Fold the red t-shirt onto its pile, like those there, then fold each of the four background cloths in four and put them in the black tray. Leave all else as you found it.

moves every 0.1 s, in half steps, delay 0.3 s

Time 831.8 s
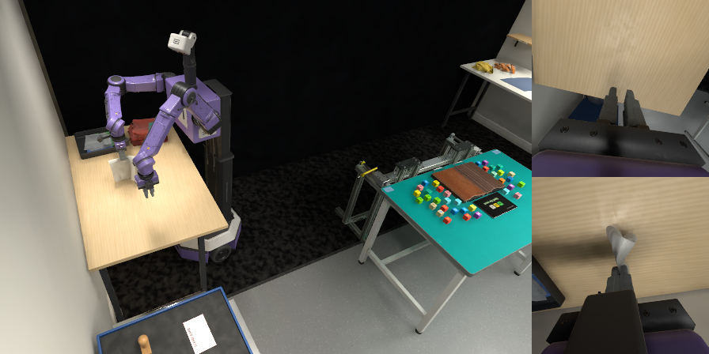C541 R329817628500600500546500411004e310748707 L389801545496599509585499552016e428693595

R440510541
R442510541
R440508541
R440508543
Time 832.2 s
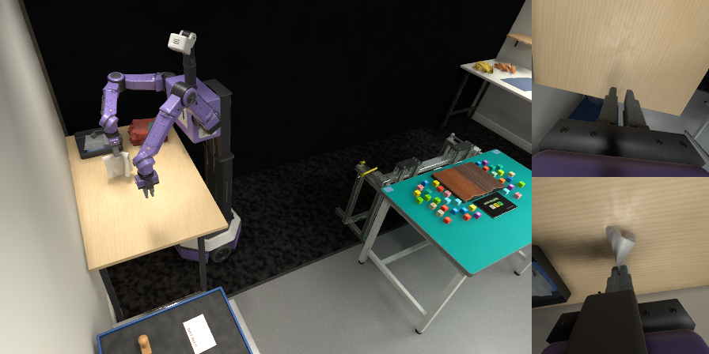C541 R318817635500600500546500411004e307747716 L389801545496599509585499552016e428693595

R440506543e494502546
R442508543e494506544 Le502500498
R444508543
R446508543
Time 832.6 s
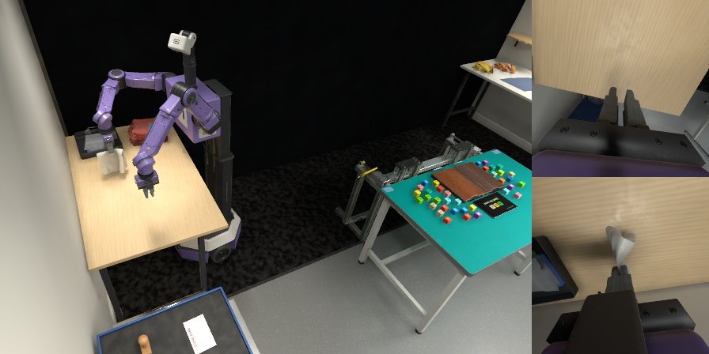C541 R308818643500600500546500411004e305747724 L389801545496599509586499552016e428693595

R448510547
R449508550
R451510552
R453512552
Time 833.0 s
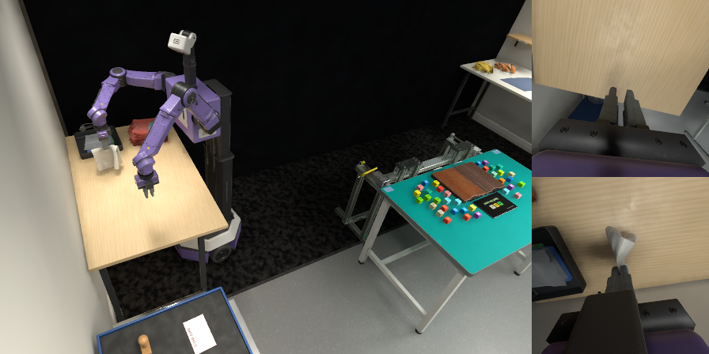C541 R298818651500600500546500411004e305747732 L389801545496600509585499552016e428693595

R455514552
R457516552
R457522554
R457526558
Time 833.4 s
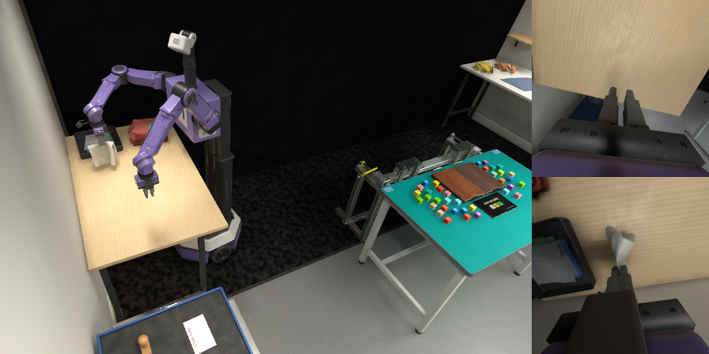C541 R290819660500600500546500411004e305747740 L389801545496600509585499552016e428693595

R459528560
R461528562
R465528560
R467526560
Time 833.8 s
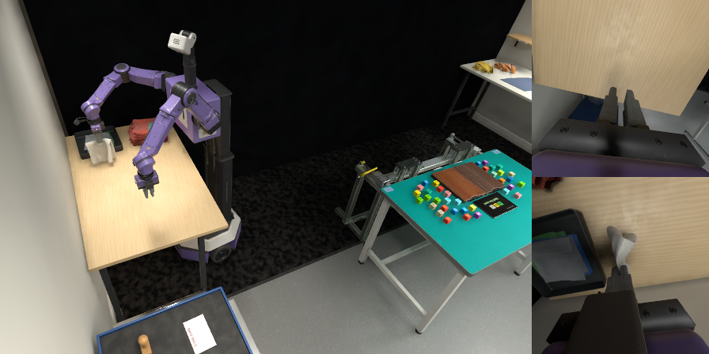C541 R282822670500600500546500411004e306748747 L389801545496599509585499552016e428693595

R469526559
R467526560
R467528562
R467526562
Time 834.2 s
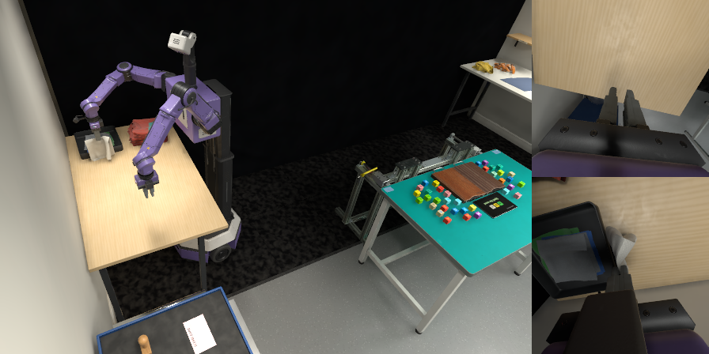C541 R276826681500600500546500411004e308749754 L389801545496600509585499552016e428693595

R469526561
R469524559
R469524559
R467524558
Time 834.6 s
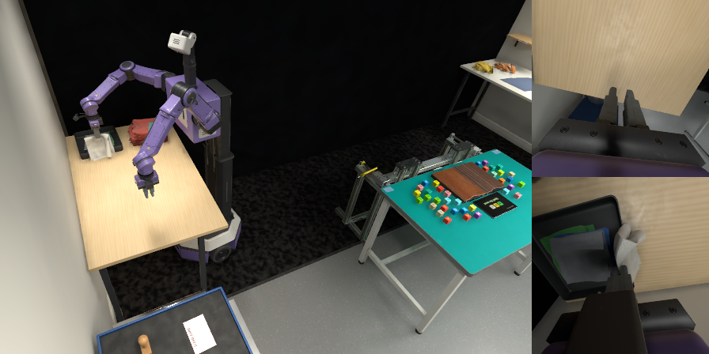C541 R271830692500600500546500411004e310750761 L389801545496600509585499552016e428693595

R467524560
R467524560
R467524560496500498500
R469526561492500496500
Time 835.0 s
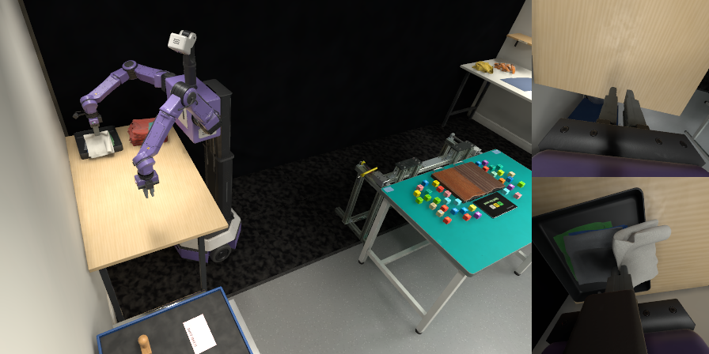C541 R265833702500600500546500411004e313751766 L389801545496600509585499552016e428693595

R469528561488500493500
R469532559484502491500
R469540553479500489500
R473548551475500487500
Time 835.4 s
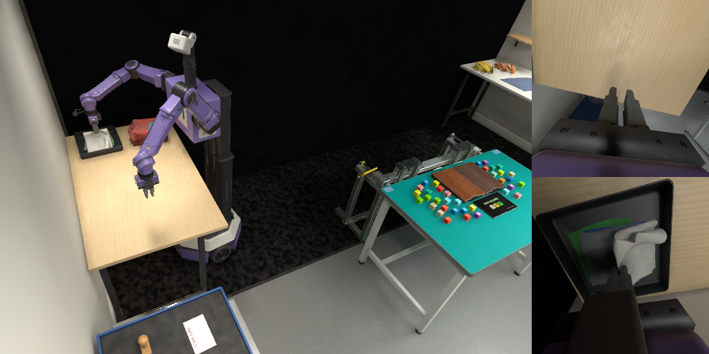C541 R260837713502600497546496411004e315753770 L389801545496600509585499552016e428693595

R478550541473500487500
R482548533475500489500
R487542523480500491500
R491536516484500493500
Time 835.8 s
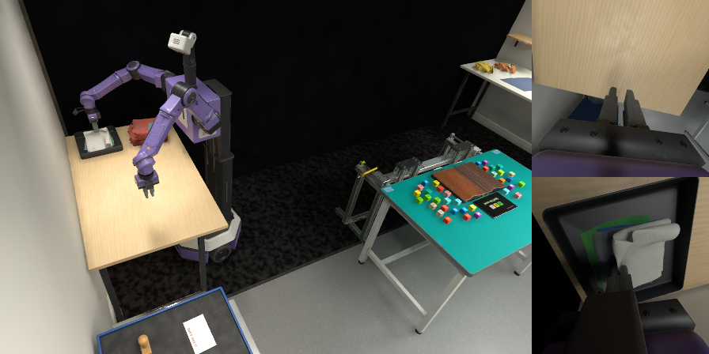C541 R255844721510598483545480413004e316755771 L389801545496600509585499552016e428693595

R496526510490500496500
R498516504
hold
hold
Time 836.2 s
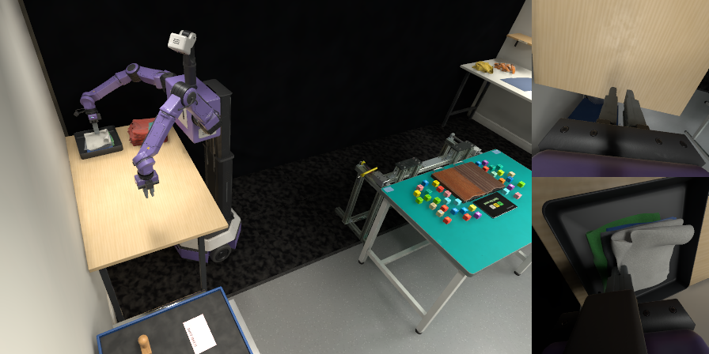C541 R254850724515595472543469415004e315758769 L389801545496600509585499552016e428693595

hold
R500504500500500500517
hold
hold
hold
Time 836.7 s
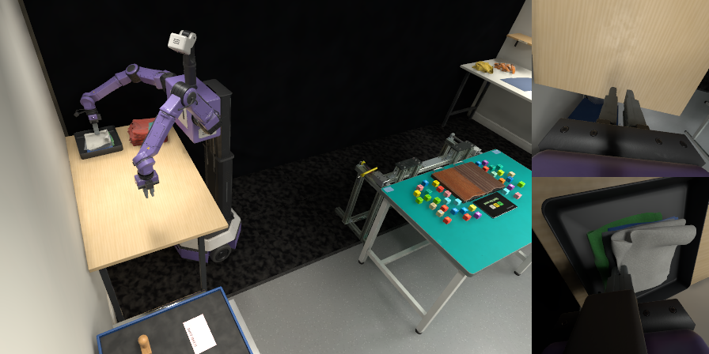C541 R253850724515595472543468416010e315758769 L389801545496600509585499552016e428693595

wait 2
R496502506504500502500
R491494512510500504500
R489484517516500509500
R489474519521500511500
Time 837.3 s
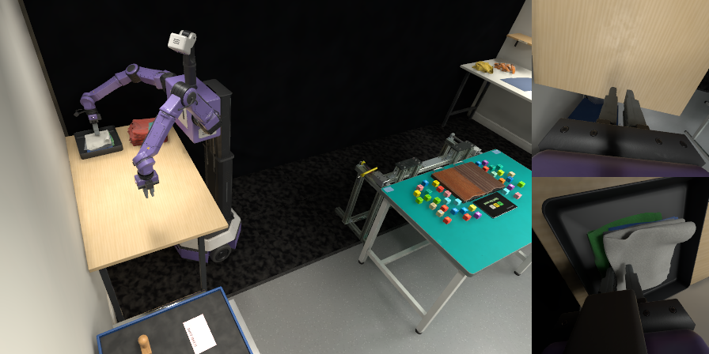C541 R253850725515595472543469415021e315758769 L389801545496600509585499552016e428693595

R491462516525500513500e511486519
R496450510527502513500
R502446498523500513500
R509446488519500511500
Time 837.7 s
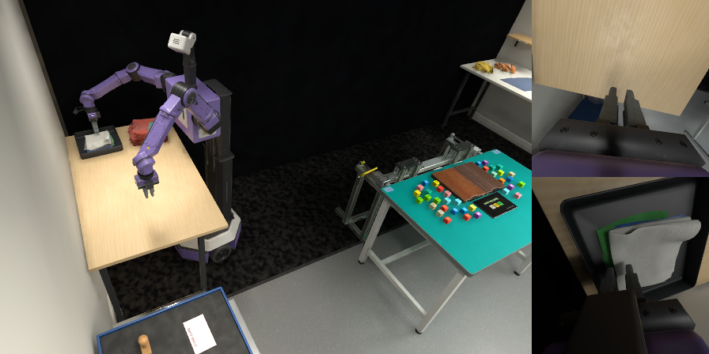C541 R251845728509598484545481413021e316756771 L389801545496600509585499552016e428693595

R517452479518500509500
R521454473516500507500
R524460469512500507500
R526462469510500504500
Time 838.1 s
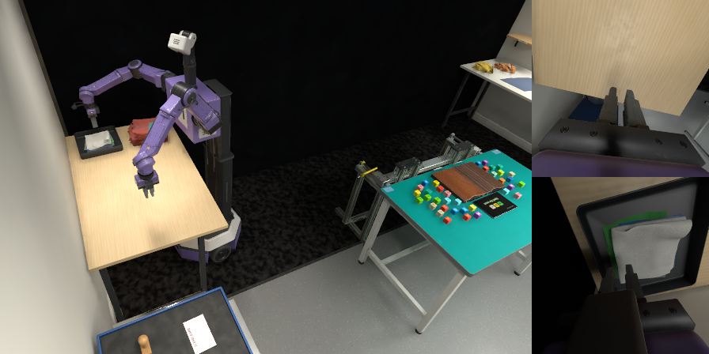C541 R252834727502600496545496411021e318753774 L389801545496600509585499552016e428693595

R528466469508500504500
R530466467508500504500
R534470466508500502500
R538470464508500502500
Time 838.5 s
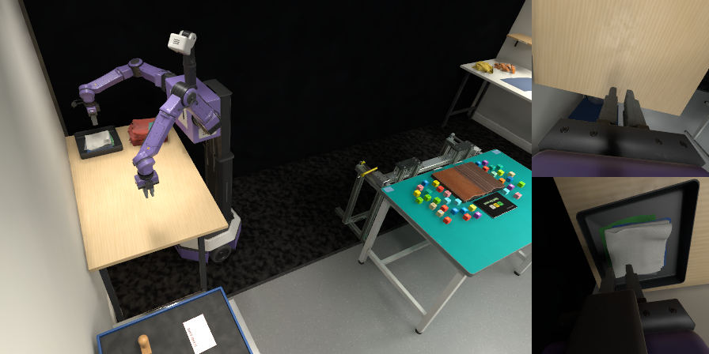C541 R256826722498600503545504411021e318751775 L389801545496600509585499552016e428693595

R540474462508500502500
R542476460
R540482462504500502500
R536486466
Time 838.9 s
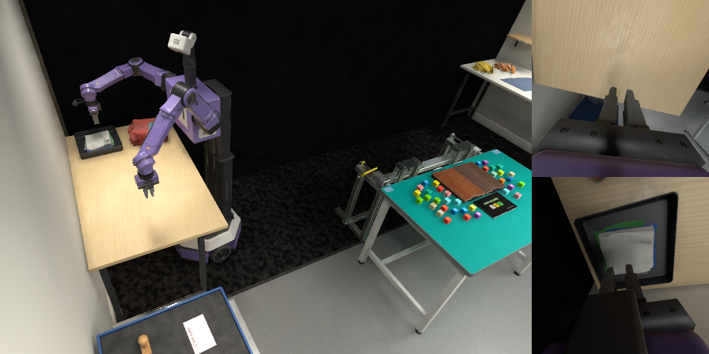C541 R262820716496600508545509411021e318749774 L389801545496600509585499552016e428693595

R529490471502500500500
R523496477
R515500485
hold
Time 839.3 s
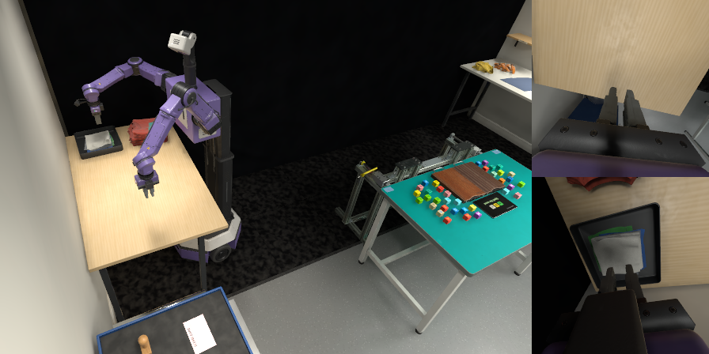C541 R269816710495599510545511411021e317748773 L389801545496600509585499552016e428693595

hold
hold
hold
R502512502
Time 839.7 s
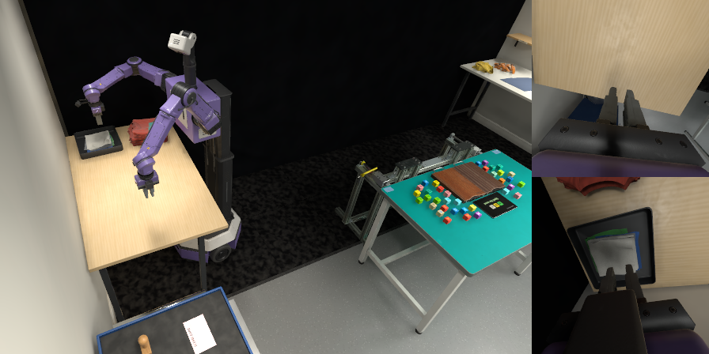C541 R271815708495599510545511411021e316748772 L389801545496600509585499552016e428693595

R506518502
R508528502498500500500
R508536504
R510542504496500498500
R512546505
R512548503496500498500
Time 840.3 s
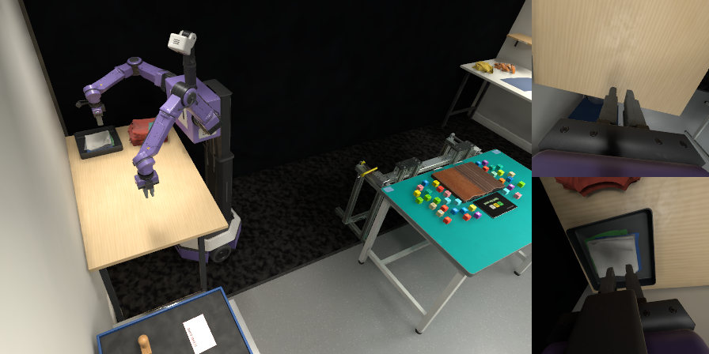C541 R271817708495599509545511411021e317749773 L389801545496600509585499552016e428693595

R512550503
R510548502
R510548502498500498500
R508548502496500498500
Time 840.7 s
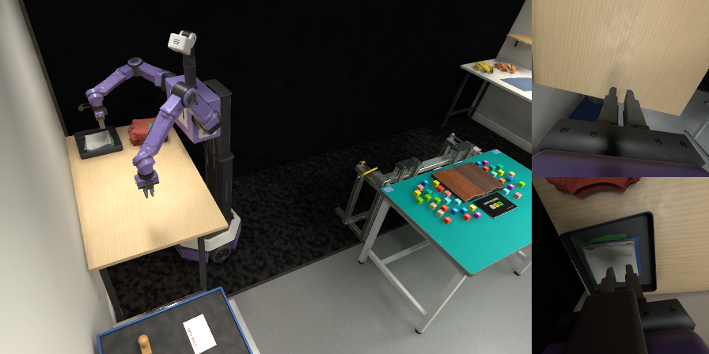C541 R273825709496600508545509411021e317750774 L389801545496600509585499552016e428693595

R508550502
R506550502496500500500
R506550502
R504548500496500500500
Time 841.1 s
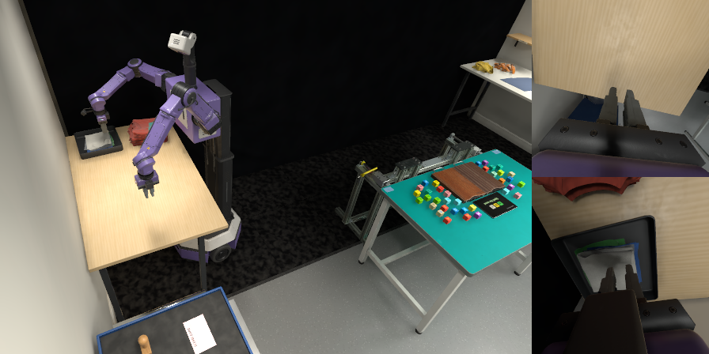C541 R275832709497600506545507411021e317752774 L389801545496600509585499552016e428693595

R504548500
R500550498
R494550498
R488542495
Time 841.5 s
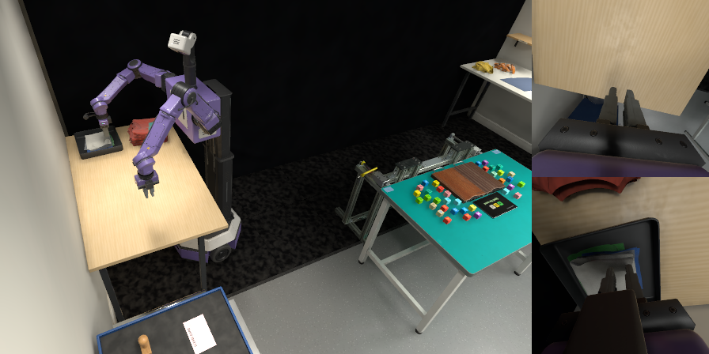C541 R276840709498600504545505411021e317753773 L389801545496600509585499552016e428693595

R484532491
R483522489
R485516489
R488510493
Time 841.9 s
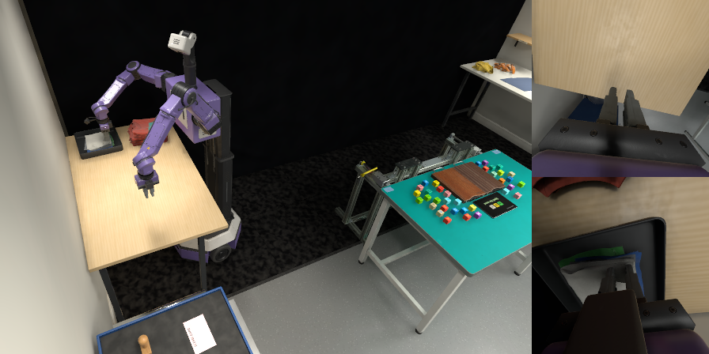C541 R275847709498600504545505411021e315755770 L389801545496600509585499552016e428693595

hold
hold
hold
hold
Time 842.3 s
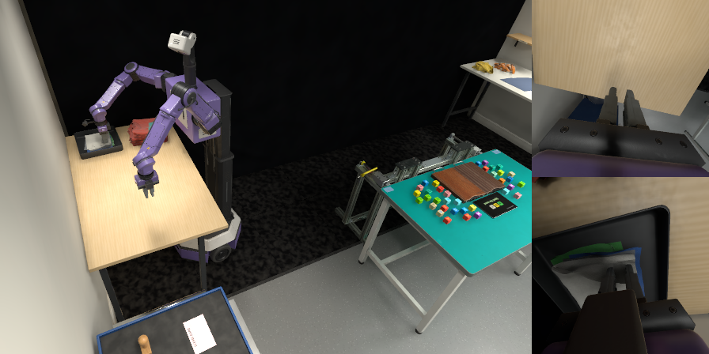C541 R272849707498600504545505411021e314755767 L389801545496600509585499552016e428693595

R500492500
R500476500502500500500
R498458498
R496446496504500500500e504488506
R492440494504500502500e504490506
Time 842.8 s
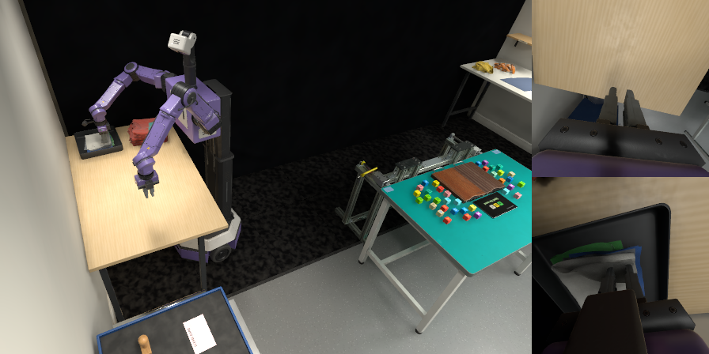C541 R272848707498600504545505411021e314755768 L389801545496600509585499552016e428693595

R488440493504500502500
R482442491504500502500
R479444487504500502500
R473444483506500502500
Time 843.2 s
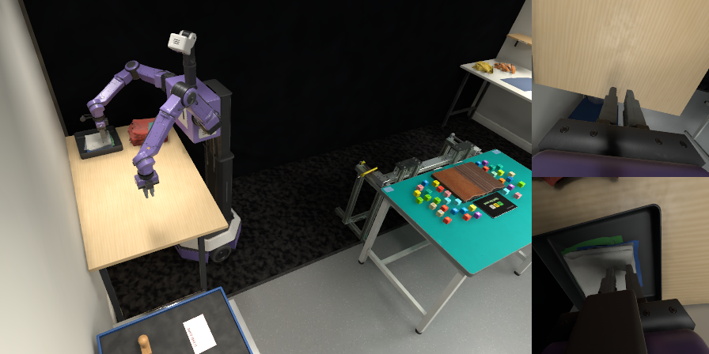C541 R271838706497600506545507411021e315753769 L389801545496600509585499552016e428693595

R469448482
R471456485504500500500
R475468487
R484482491502500500500
